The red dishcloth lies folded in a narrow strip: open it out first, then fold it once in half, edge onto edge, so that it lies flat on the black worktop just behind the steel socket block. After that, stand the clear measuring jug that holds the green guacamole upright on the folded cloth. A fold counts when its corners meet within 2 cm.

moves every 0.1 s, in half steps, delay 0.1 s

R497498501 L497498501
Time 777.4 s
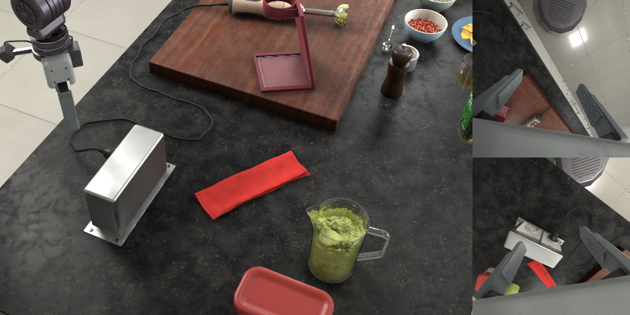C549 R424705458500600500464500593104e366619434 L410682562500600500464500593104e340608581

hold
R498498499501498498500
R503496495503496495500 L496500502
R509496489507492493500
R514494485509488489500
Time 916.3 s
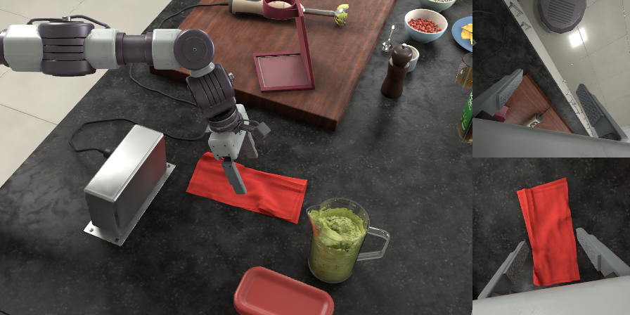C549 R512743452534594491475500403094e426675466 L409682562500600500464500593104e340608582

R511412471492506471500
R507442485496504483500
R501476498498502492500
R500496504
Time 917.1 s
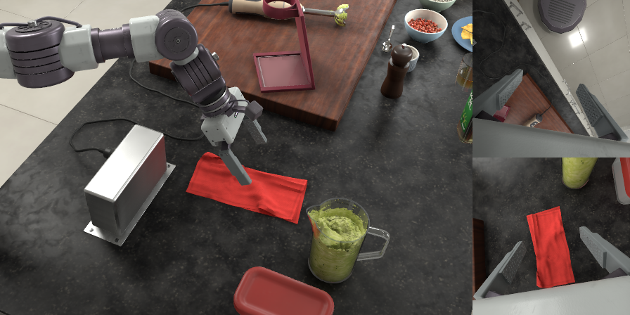C549 R514729447548587486471500404104e419665450 L410682562500600500464500593104e340608582

R510486480495500485500
R524474458490502470500
R530468441488502462500
R530466443489502460500
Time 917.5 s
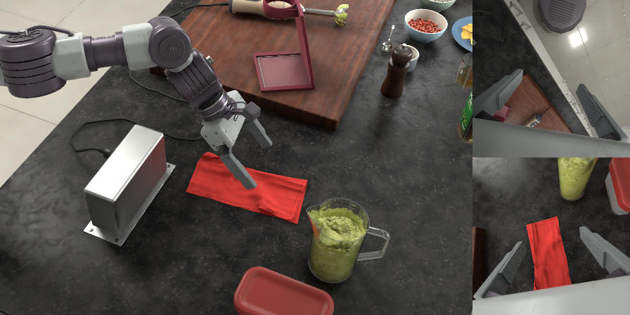C549 R518727442558579482470499404104e417666444 L410682562500600500464500593104e340608582

R529466445489502460500
R531464446486502461500
R529464445486502461500
R528464447486502461500
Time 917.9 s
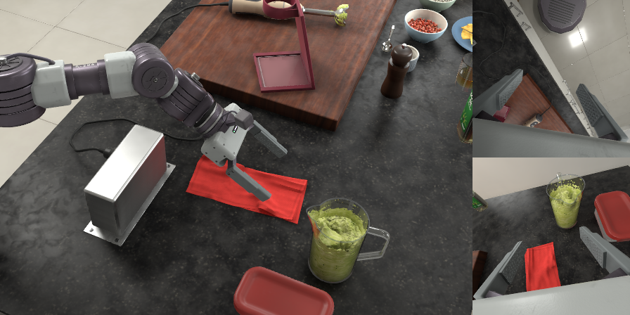C549 R524720430576559475469499405104e411669432 L409682562500600500464500593104e340608582

R528464447489502460500
R526462446489502460500
R525462445488502462500
R522464450487502464500e497540486
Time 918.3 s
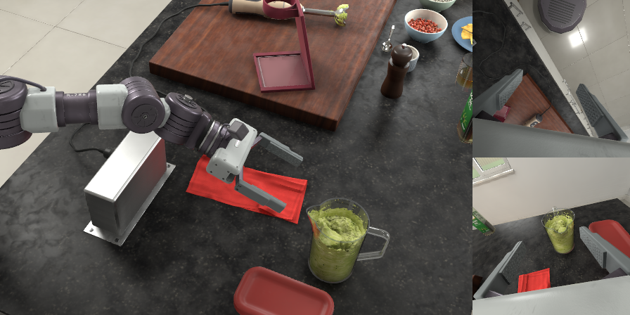C549 R531713419588535469467500406104e406675425 L410682562500600500464500593104e340608582

R513476468491500476500
R503488488496500488500
hold
hold
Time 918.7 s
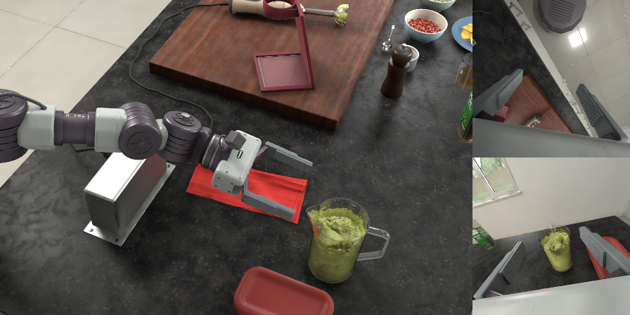C549 R533710413592521467467500406104e405680422 L410682562500600500464500593104e340608582

hold
hold
hold
R499498502
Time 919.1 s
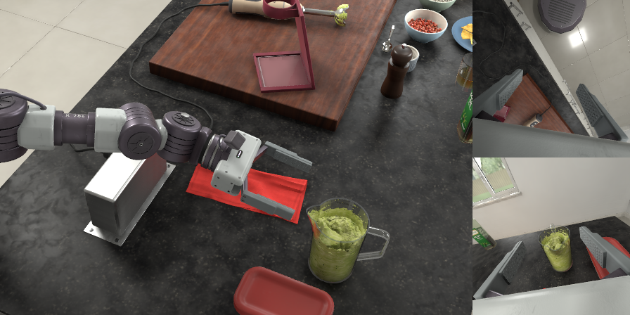C549 R533710413592521467467500406104e405680422 L410682562500600500464500593104e340608582

R498496503
hold
hold
hold
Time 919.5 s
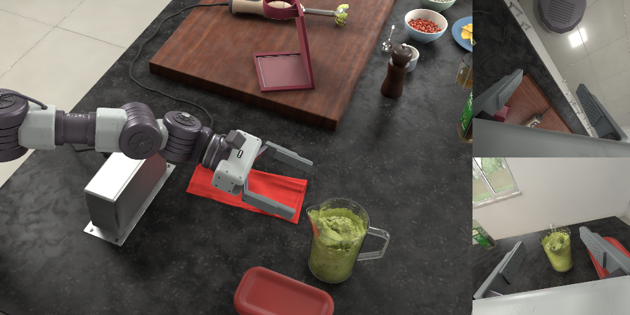C549 R534710414592521467467500406104e405680422 L410682562500600500464500593104e340608582

R497498501
R497506501e504512505 L497508501e508514495
R496522502e504528505 L497524501e508530495
R496540502e504544505 L496542502e508544498
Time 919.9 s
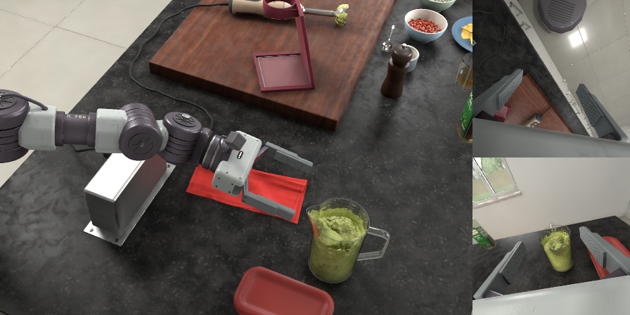C549 R534711414592521467467500406104e405681423 L410683562500600500464500593104e340609582

R497550501e506550506 L496552502e509550501
R497550501e506550506 L496554502e509550501
R496546502e504548505 L497550501e508550498
R496542502e504548505 L497544501e506548494
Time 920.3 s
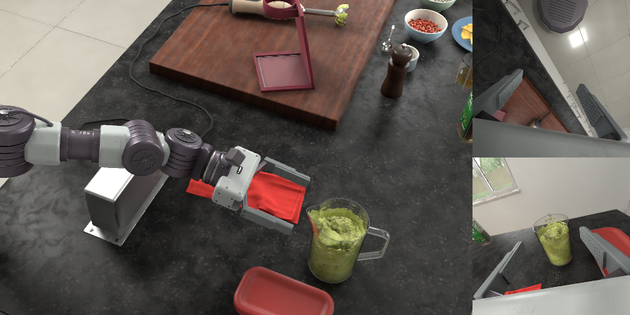C549 R534721414592521467467500406104e405690423 L410694562500600500464500593104e341618583

R496536500e504546505 L494538501e504548493
R496524500e502538504 L496526502e502542489
hold
hold
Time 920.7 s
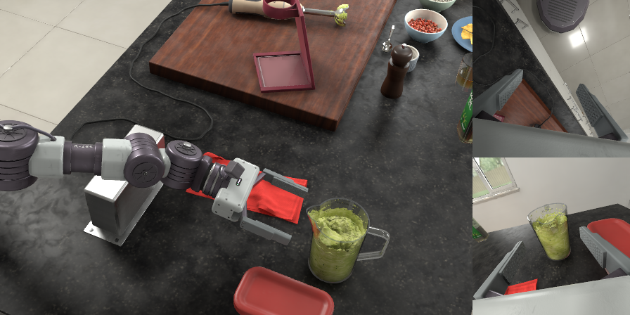C549 R534729413592521467467500406104e405698422 L410701562500600500464500593104e341626582

hold
hold
hold
R514500497
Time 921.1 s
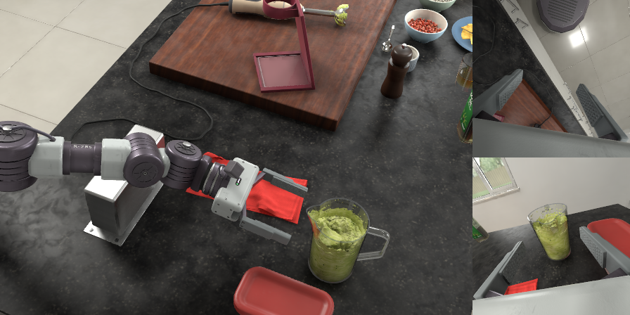C549 R533728414592521467467500406104e405699422 L410701562500600500464500593104e341627582

R526500492
R533498492
R531498491
R530496490
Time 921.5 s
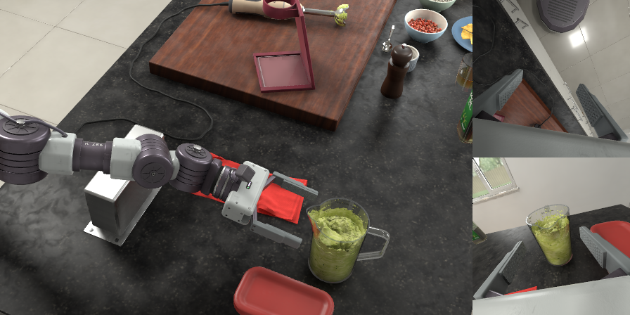C549 R538729412592521467467500406104e409700427 L410701562500600500464500593104e341627582

R527496491
R520496494
R517496496
R513496494
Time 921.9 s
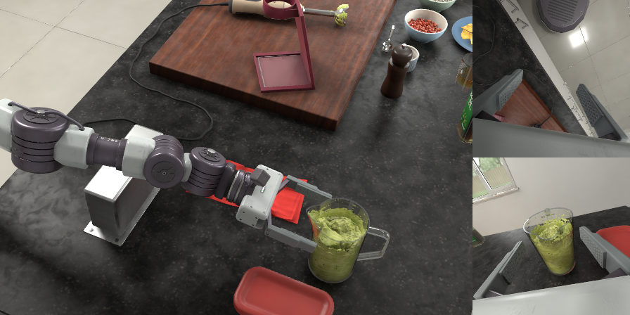C549 R545729410592521468467500406104e415702435 L410701562500600500464500593104e340627582

R510498495500500500500
R508496498
R504496500
R500496500
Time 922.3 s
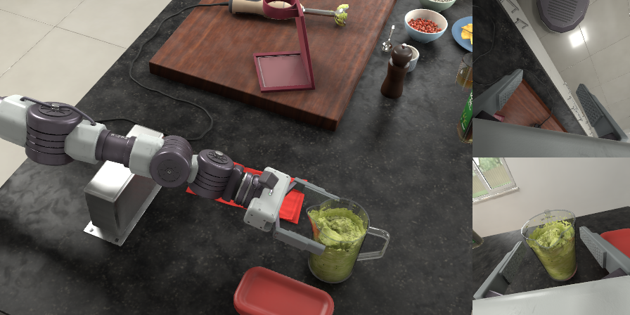C549 R548729409592521468467500406104e419705442 L410701562500600500464500593104e340627582

R497498501
hold
hold
hold
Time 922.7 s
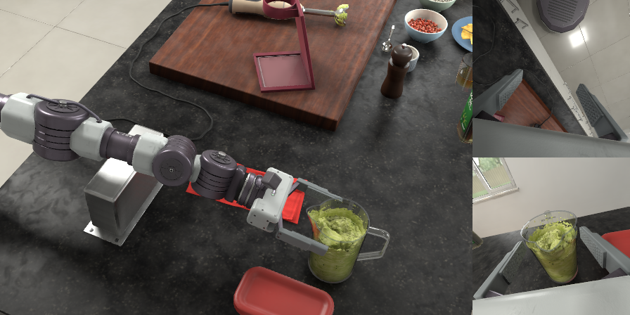C549 R550729408592521468467500406104e421707446 L410701562500600500464500593104e340627582

hold
R493496500500500500494
R494496501500500500471
hold
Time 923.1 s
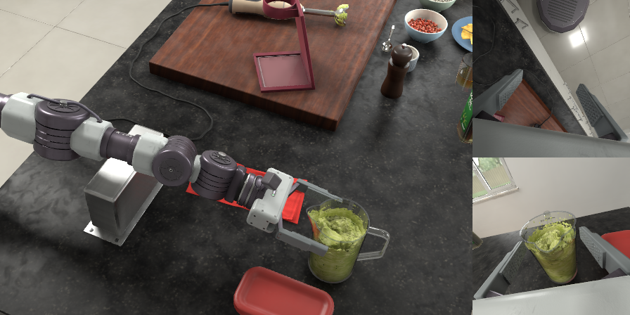C549 R549729408592521467467500406103e421707447 L410701562500600500464500593104e340627582

hold
hold
hold
hold
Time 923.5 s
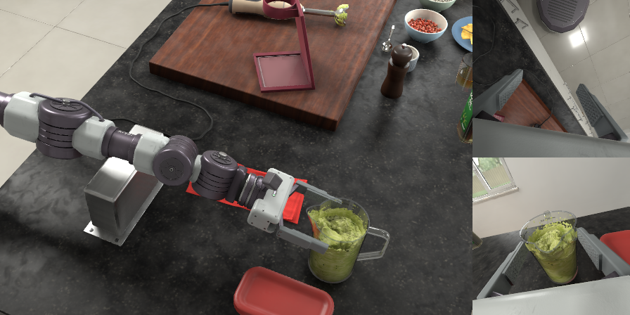C549 R550729408592521468467500406094e422708449 L410701562500600500464500593104e340627582

hold
R491492504
R491488504
R488486504
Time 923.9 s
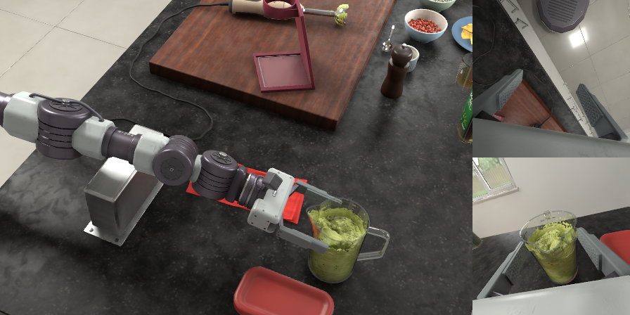C549 R550729408592521467467500406093e422707448 L410701562500600500464500593104e341627582

R482482506 L494498501
R474482508
R468482511
R464484513
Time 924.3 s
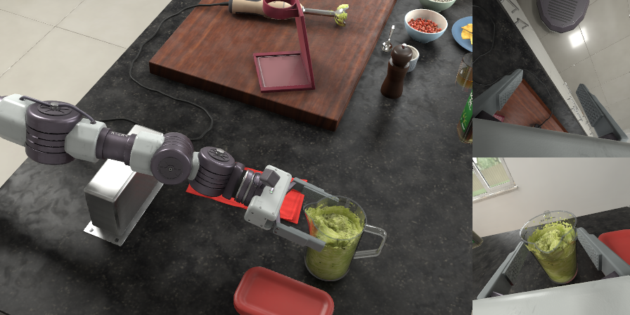C549 R548728409592522467466500406093e419703442 L410701562500600500464500593104e340627582

R461488514
R460492515
R459492517
R460490515
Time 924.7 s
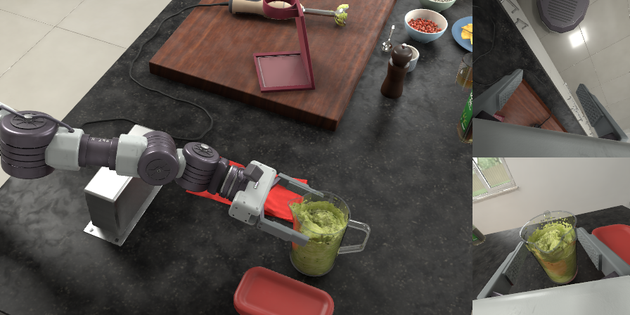C549 R541727411592522467467499406093e411699430 L410701562500600500464500593104e340627582

R463490515
R469492512
R477496511
R484498507
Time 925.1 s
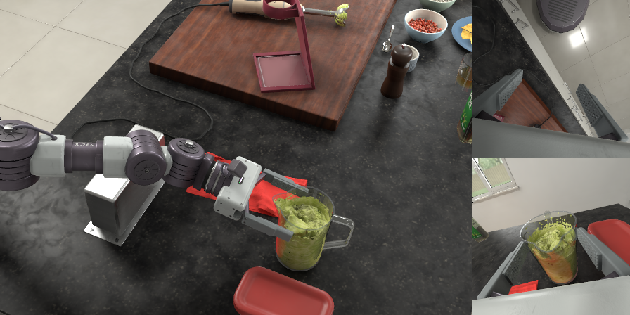C549 R534727413592522467467500406093e406698423 L410701562500600500464500593104e340627582

R491500504
R493500503
hold
R496496502
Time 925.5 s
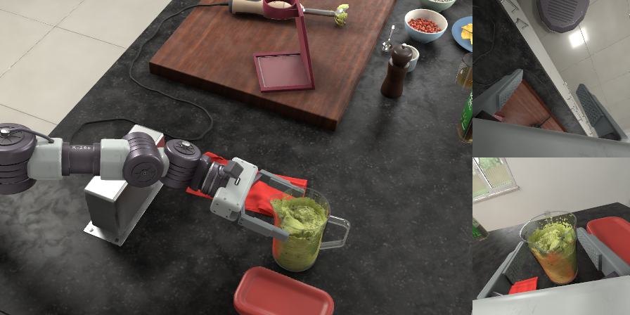C549 R533729414592522468467500406093e404699421 L410701562500600500464500593104e340627582

R496496502499500497500
hold
hold
R497494501
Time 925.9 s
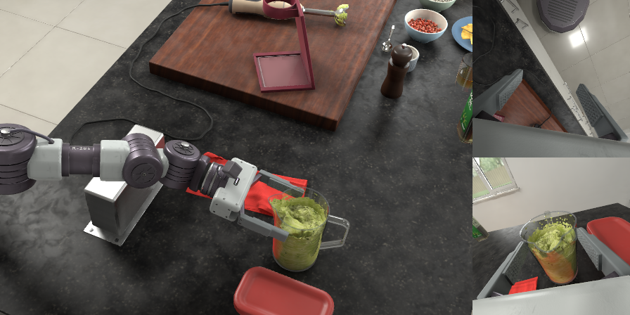C549 R533729414592521467467500406093e404699421 L410701562500600500464500593104e340627582

hold
R497496501
R497498501500500500514
hold
